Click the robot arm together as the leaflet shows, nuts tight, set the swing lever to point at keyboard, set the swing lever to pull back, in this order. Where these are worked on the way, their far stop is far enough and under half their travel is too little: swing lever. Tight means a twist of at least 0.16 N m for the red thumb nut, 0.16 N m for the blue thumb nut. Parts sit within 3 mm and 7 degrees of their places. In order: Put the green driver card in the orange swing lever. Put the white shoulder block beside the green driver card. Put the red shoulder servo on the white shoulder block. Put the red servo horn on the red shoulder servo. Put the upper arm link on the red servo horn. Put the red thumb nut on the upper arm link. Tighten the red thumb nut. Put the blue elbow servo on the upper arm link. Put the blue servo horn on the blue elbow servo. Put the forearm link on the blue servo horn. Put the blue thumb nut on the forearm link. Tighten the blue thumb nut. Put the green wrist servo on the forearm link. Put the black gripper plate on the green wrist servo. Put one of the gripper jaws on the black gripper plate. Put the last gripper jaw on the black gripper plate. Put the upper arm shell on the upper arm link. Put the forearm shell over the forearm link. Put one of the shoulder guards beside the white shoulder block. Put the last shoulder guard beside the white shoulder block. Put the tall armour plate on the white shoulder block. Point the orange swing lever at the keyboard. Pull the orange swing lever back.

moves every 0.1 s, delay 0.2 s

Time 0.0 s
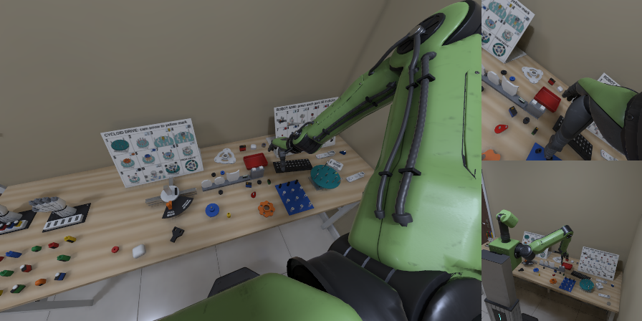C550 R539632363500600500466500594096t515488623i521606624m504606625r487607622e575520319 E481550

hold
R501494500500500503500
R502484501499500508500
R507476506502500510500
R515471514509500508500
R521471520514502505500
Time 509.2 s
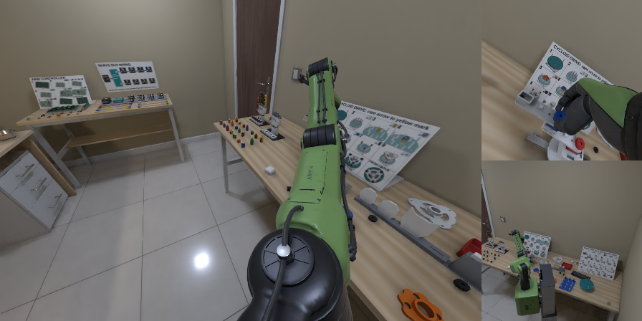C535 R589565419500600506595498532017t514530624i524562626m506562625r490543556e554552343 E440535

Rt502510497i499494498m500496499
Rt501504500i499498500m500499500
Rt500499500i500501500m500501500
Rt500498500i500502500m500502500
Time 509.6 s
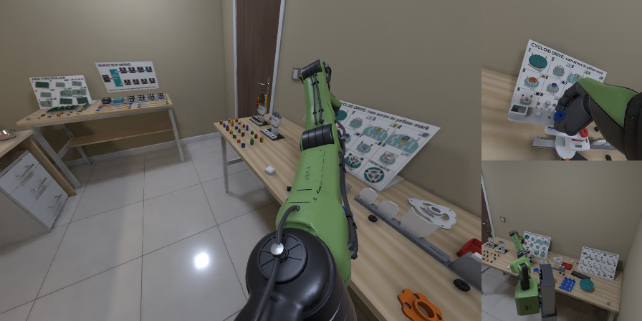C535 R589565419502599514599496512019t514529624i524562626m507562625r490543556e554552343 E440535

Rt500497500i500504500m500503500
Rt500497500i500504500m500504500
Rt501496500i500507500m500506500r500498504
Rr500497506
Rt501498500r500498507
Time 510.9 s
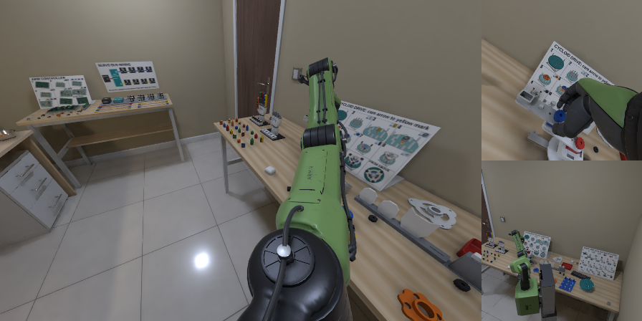C535 R589565419499600498583502555033t515523624i524571626m507570625r490540566e554551343 E440535

R501499500502455505500
R500500499505455504500
R499500498508456500500
R499500498509456495500
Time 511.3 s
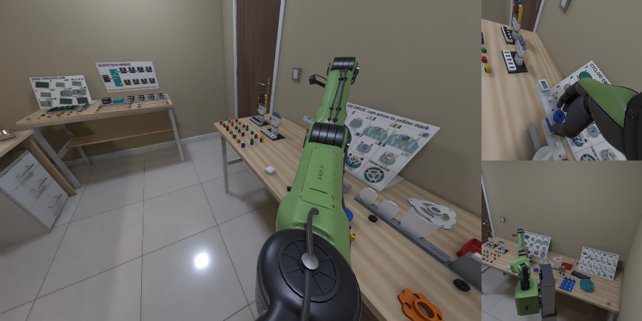C535 R589565419496600494533507594033t515523624i524571626m507570625r490540566e556549342 E440535

R498499498510457489500
R498499497510461487500t500504500i500494500m500497501
R498499498507475491500t500505500m500496501
Rt500505500i499494500m500495500
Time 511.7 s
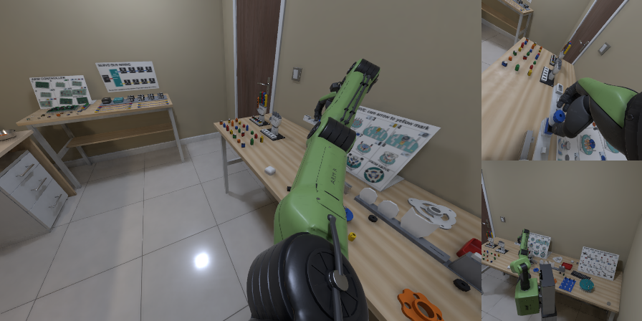C535 R589565419505600507472495596033t515523624i524571626m507570625r490540566e557547341 E440535

Rt500504500i499493500m500494500
Rt500504500i500494500m500494500
Rt500499500i500493500m500495500
Rt500503499i500497499m500498499
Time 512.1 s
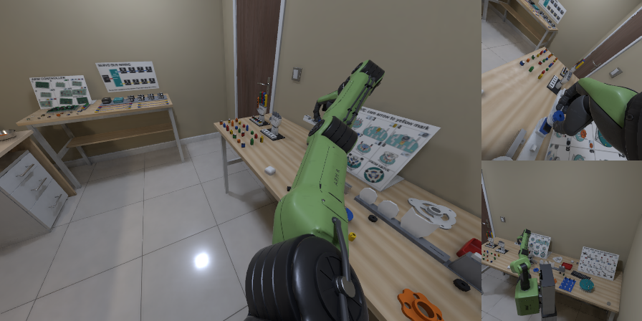C535 R589564419509599512457493590020t515528625i524563626m507564626r490540566e558547341 E440535

Rt501509498i499495498m500497498r500500499
Rt501515496i499494497m499495497r500500497
Rt502516495i498492497m499494497
R500500499499502500500r500500497
R501500500497511504500i498491497m500494498r500500497
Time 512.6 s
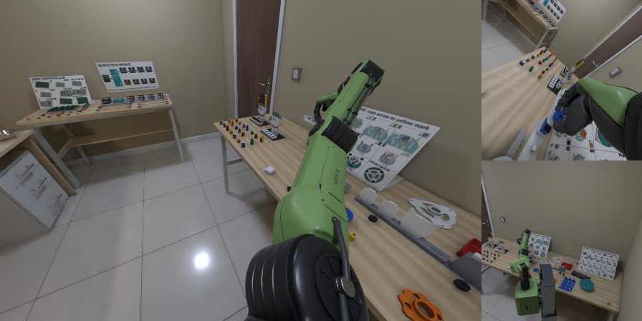C535 R589565419509599512458493590017t515529624i524561626m506562625r490540564e558547341 E440535

R501500501495521508500t501514496
R502500501494526509500r500500497
R502499501493528508500
R501499501493529506500r500501497
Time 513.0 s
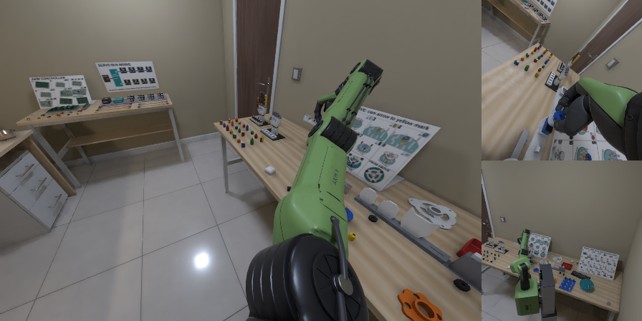C535 R589565419503600505477496597017t514530624i524561626m506562625r490540560e557548341 E440535

R501500501494529504500
R500500501494529501500
R500500500495530499500t503514496r500501499
R499500500496530497500
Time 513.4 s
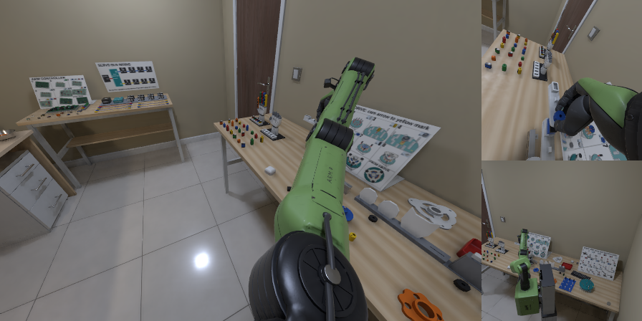C535 R589565419496600496518505598017t514530624i524561625m506561625r490541557e556549342 E440535

R499500499497530496500
R499499499499530496500t503515496r500501499
R499499499502529496500
R500500498504529497500
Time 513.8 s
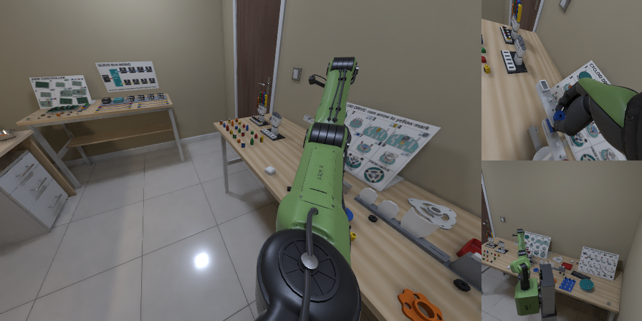C535 R589565419498600492558507581017t514529624i524561625m506561625r490542556e555551343 E440535

R500500497506529498500
R499500497508529500500
R499500497509529501500
R499500497510529501500
